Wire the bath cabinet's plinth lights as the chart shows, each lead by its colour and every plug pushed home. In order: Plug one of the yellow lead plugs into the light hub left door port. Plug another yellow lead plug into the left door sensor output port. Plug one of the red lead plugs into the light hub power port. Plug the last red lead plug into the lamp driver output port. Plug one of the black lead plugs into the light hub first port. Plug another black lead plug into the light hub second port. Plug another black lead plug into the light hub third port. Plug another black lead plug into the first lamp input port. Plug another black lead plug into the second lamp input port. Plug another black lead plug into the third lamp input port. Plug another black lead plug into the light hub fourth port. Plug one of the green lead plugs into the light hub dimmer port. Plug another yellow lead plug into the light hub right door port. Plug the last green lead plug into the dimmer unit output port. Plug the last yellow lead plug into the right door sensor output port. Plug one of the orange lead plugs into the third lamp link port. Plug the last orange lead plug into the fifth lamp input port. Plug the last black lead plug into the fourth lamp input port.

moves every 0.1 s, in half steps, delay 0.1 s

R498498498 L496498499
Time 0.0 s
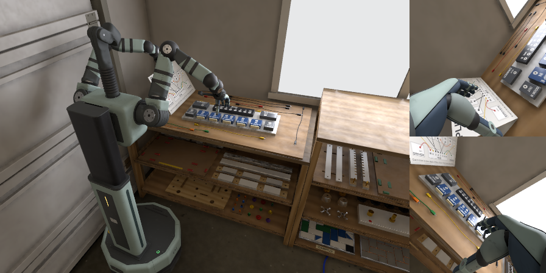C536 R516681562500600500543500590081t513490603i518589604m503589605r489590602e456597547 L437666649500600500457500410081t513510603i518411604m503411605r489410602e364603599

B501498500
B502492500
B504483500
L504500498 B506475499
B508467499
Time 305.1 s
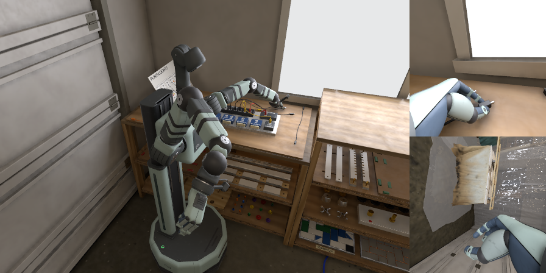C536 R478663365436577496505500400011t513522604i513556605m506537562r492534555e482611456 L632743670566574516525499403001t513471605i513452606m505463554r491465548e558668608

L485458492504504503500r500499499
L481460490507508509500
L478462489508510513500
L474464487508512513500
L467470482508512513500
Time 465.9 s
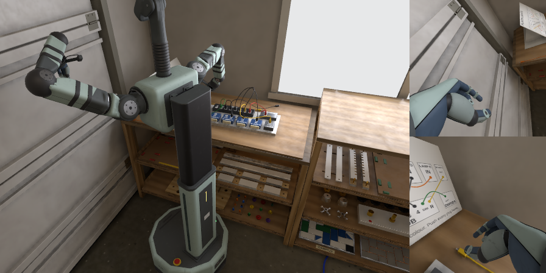C536 R492726699443579520533500594011t513523605i513557605m505536562r492534555e513627633 L339625536500600500549500413011t513477605i513444605m505464562r492466555e364590451

R504524503503502510500e519544490 Le500500500
R507522505503502510500
R507524505503500508500
R505526505503500510500
R500522500
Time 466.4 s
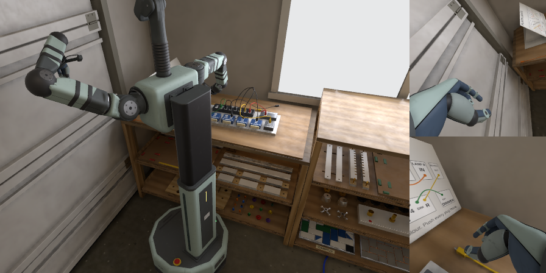C536 R493732701436574523534500594011t513523605i513557605m505536562r492534555e516639631 L339625536500600500549500413011t513477605i513444605m505464562r492466555e364590451

R499512496501500504500
R499500496
hold
hold
hold
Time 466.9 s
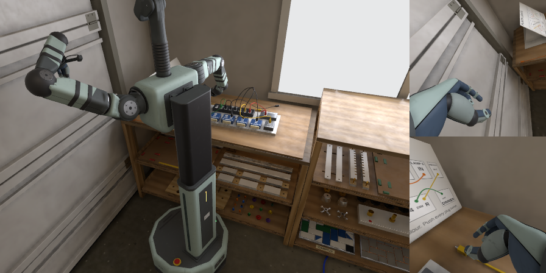C536 R493735701434572523534500594011t513523605i513557605m505536562r492534555e513644632 L339625536500600500549500413011t513477605i513444605m505464562r492466555e364590451

hold
R499496496
hold
hold
hold
R496506499500502500500
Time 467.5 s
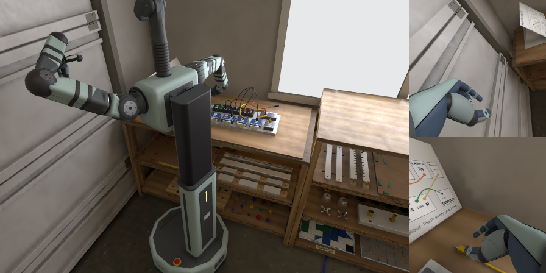C536 R493734701434572523534500594011t513523605i513557605m505536562r492534555e513643632 L339625536500600500549500413011t513477605i513444605m505464562r492466555e364590451

R492516497500506500500
R488522498500508500500
R486528498500508500500
R484532502
R486532504502502500500
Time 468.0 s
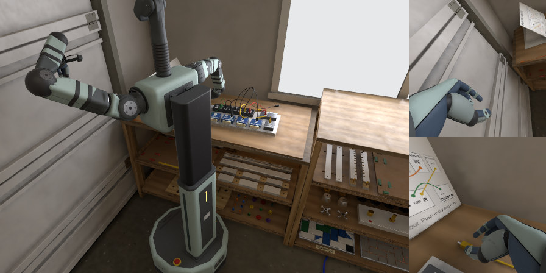C536 R490740702436572526539501592011t513523605i513557605m505536562r492534555e509647634 L339625536500600500549500413011t513477605i513444605m505464562r492466555e364590451

R488526502
R492518499
R496508499
hold
Rt498499500
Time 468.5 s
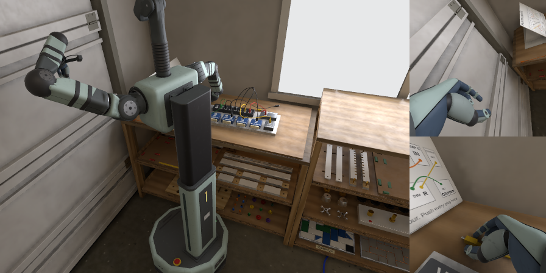C536 R488745702436571528539500592011t514523605i513557605m505536562r492534555e504653634 L339625536500600500549500413011t513477605i513444605m505464562r492466555e364590451

hold
Rt498501500i499499500
R498504498t499505500i500495500
R498506498
Rt499505500i500495500
R498506496498500498500t498505500i500494500
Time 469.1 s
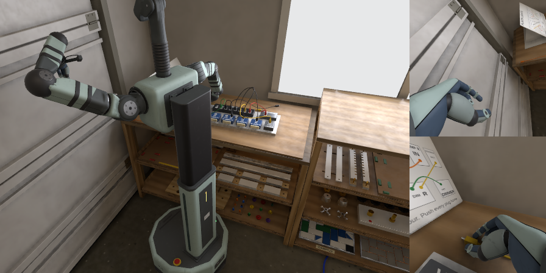C536 R488745703436571528539499592006t514526605i513554606m505536562r492534555e504654634 L339625536500600500549500413011t513477605i513444605m505464562r492466555e364590451

Rt498505500i500494500
Rt498506500i500493500
Rt499506499i501492499
Rt499508497i501490496
Rt500515494i503483493m500500498r500500498
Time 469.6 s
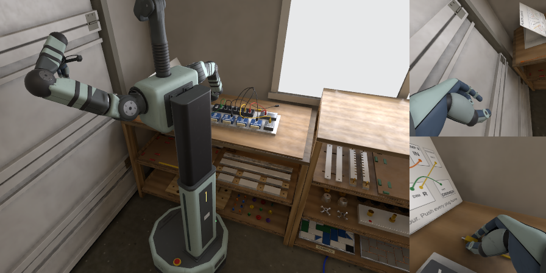C536 R488745703436572528540499592001t514530605i513551607m505536562r492534555e504653634 L339625536500600500549500413011t513477605i513444605m505464562r492466555e364590451

Rt501521491i504478490m500500497
Rr500500497
Rm500500497
R501504496r500500498
R502496500499500496500
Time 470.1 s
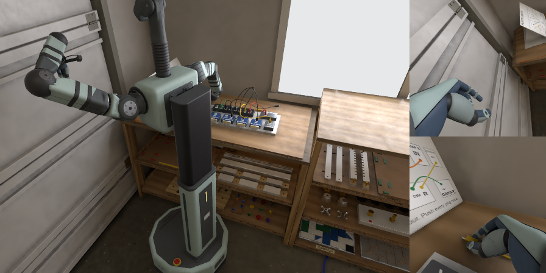C536 R488745703436572528539499592000t514531605i513549606m505536558r492534552e504653634 L339625536500600500549500413011t513477605i513444605m505464562r492466555e364590451

R505484505503502494500m500500497r500500498
R510468515507504491500
R513458521509504489500t501515494i503485494r500500498
R513454527510506487500t500510497i502489497m500500498r500500498
R514456530512506484500m500500498r500501498
